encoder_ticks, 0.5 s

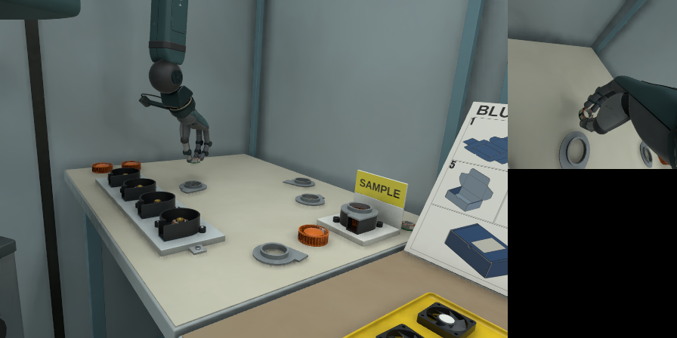R joints 15 69 116 -42 0, 502 -101 73, 1 0 -100, 97 -25 1, 22, tips 14 27 125, 25 63 126, 6 65 125. Torso joints 916. Base. Camera -354 -562 286, 92 31 -24, 33 -94 5
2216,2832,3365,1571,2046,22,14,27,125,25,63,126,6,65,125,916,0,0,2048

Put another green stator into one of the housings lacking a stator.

2091,2856,3529,1384,2045,7,16,40,122,23,57,124,6,61,124,916,0,0,2048
